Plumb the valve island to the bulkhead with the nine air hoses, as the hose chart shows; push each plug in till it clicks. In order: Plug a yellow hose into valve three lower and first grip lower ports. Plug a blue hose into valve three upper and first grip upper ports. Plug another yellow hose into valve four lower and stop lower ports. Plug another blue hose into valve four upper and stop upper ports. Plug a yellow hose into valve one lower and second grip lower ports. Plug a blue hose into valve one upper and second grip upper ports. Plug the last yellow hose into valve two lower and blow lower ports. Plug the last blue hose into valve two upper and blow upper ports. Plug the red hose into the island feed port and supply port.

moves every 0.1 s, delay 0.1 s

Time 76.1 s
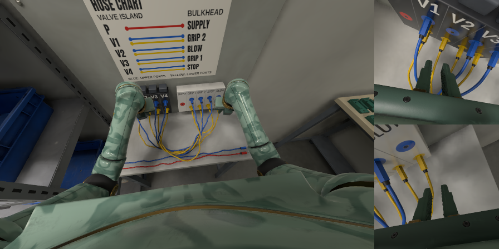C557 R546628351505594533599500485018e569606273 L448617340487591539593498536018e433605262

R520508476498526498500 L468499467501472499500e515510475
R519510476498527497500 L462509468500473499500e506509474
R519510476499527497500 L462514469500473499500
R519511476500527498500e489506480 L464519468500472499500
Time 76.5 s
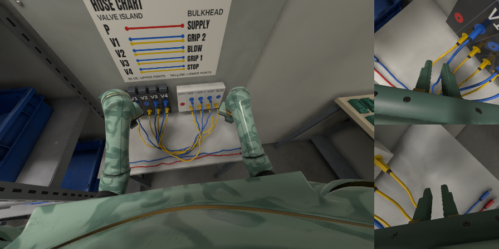C557 R555632341520595526585496448018e562610264 L435617326474591533571495570018e441609252

R519512476501526498500 L466523467499472499500
R518512476502526498500 L470526468498473499500
R517513476502526498500 L473529468497473499500e501503478
R516513476502526499500 L475531467496473499500e501502480
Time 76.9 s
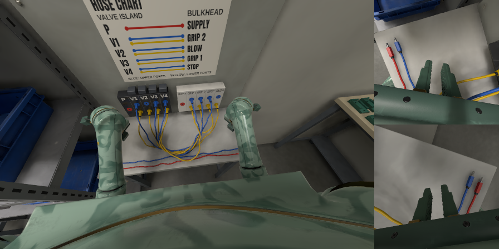C557 R562637330531594518558497418018e557612255 L421628312465592519537495593018e442612240

R516513476503526499500 L477531468496474499500e502502482
R515513478502524499500 L479529471498475499500
R513512480501521500500 L481526474498478500500
R512511482501515500500e500500487 L484521478499485500500
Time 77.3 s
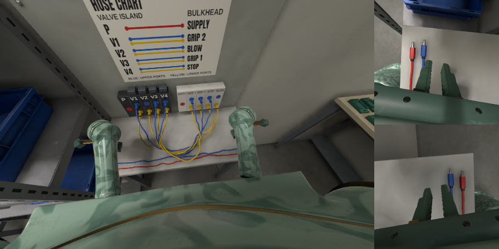C557 R569643320536593508523499403018e553613246 L410641299463593500498499600018e442613232

R511510484500509499500 L488516483500492500500
R507505490500505499500 L493509490500496500500
hold
hold
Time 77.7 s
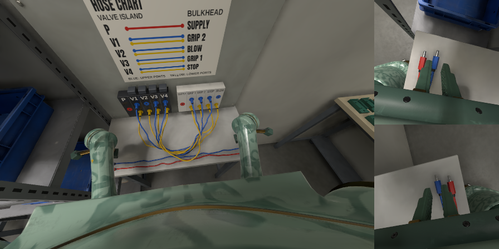C557 R573647315537593504510500400018e553613242 L406647293463593495486500599018e440613227

hold
hold
hold
R500510499500499500500 L500510499
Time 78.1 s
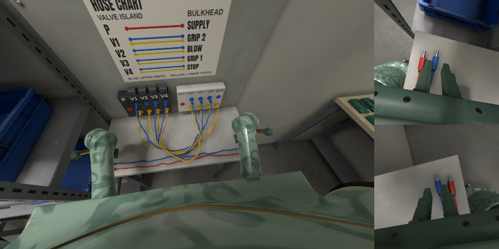C557 R573647315538593504510500401018e553613242 L406647293463593495486500599018e440613227

R500519499 L500519499
R500519499 L500519500
R500516500 L501516500e489500496
R500512500 L501512500e490500496
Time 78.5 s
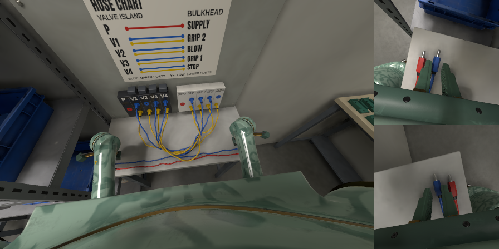C557 R573654314538593504511500401018e557613240 L406655293463593495486500599018e438613225

R500508500 L500508499
R500504499 L500504499
R500501499
L500501500
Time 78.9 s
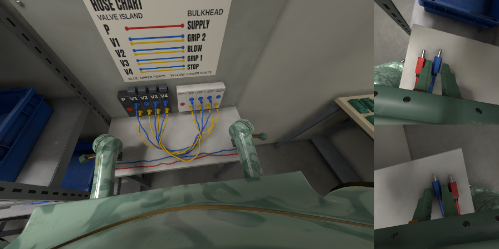C557 R573657314538593504511500401019e559613240 L406657293463593495486500599018e435613224

R500501500500499501482 L500501500500500500482
hold
hold
hold
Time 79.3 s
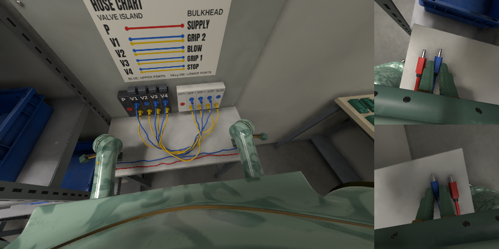C557 R573657315537593505512501401011e559613240 L406657293463593495486500599011e435613224

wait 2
R499490500e497500502 L500490501500501500500
R497478502499498499500e491500505 L502478504500503500500
R494472508498491500500e490500510 L506470512499509500500
R490472513497483500500e494500513 L509467521497517500500
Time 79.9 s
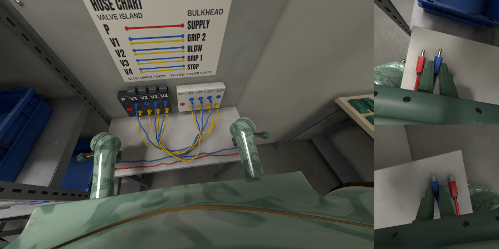C557 R572652315537593505513500401011e557613240 L406653293463593496488500599011e437613225

R487474517497478500500e497499515 L512467527497523499500
R485475519497475501500e499499516 L514467528497525499500
R483476519497475501500e499499517 L515468528497526499500
R483477518498475501500e498498518 L517468528498526498500
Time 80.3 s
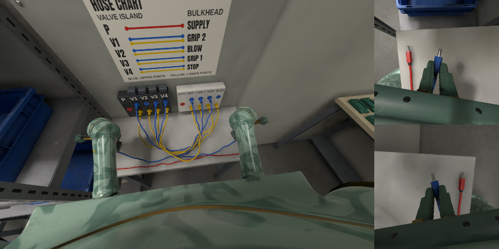C557 R567640322534593512544496410011e556613247 L412638304464593504521504598011e439613235

R483477519498474502500e499498518 L520469528499526498500
R482477519499474502500e499497519 L522471528500527498500
R481478519500475502500e500497519 L525475528500527498500e514493524
R481479520501475502500 L528478528501526499500
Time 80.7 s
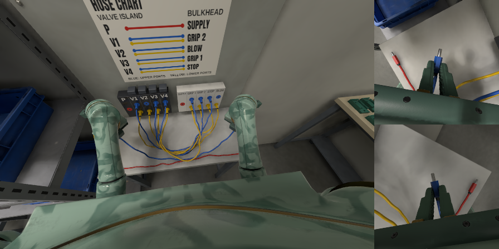C557 R559630330525594522576495435011e555612255 L420625317471594516558505581011e443611247

R482481523502475502500 L532482527502526499500
R482483524503475502500 L534486526503526499500
R482486525503475502500 L536489526504526499500e487495514
R482489527503475502500 L536493526503526499500e481495515
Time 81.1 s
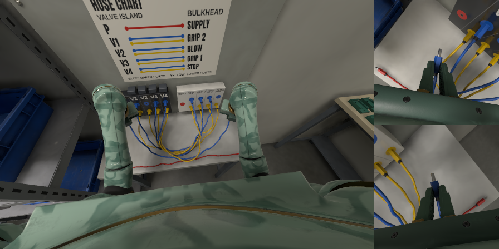C557 R551621340513594531595498468011e558610264 L434616329481594528586503551011e446608256

R485493527503476502500 L530500527502524499500e475494517
R489498526502479501500 L522507528502521498500e471492516
R492502525501486501500 L511513525502514498500e472492513
R494504522501492501500 L503515519501506499500e478494509
